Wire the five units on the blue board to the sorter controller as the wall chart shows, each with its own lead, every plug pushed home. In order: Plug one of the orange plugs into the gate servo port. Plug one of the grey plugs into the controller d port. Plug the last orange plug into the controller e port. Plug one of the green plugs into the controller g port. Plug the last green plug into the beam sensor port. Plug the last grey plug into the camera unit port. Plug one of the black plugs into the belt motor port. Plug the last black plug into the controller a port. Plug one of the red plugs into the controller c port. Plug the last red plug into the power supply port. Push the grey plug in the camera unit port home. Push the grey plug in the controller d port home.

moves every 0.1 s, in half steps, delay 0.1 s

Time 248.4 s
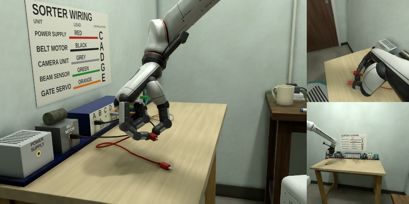C512 R494556419528591470409515461000t525551654i526580657m510561593r486558583l470558575e571446396

R500462562529550492500t502516492i503483489m500501498r499501497
R496468561532548487500t502518491i504481488m500502498r500502498
R491474560531546483500l500500499
R489478565528546482500r500502499
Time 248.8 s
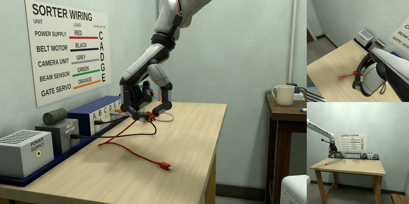C512 R494548433525594479403526502000t524551654i526580657m510563590r486560580l469559573e581442388

R488482570523548484500
R485486575519552487500
R485490575514554492500
R484494573511556501500
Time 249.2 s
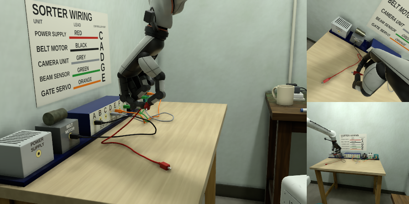C512 R491544449528594481416534543000t524552653i527580657m510564589r486561579l469559572e580443388

R487498568509554510500
R489500567509554518500
R490502563509552525500
R492506554512550528500
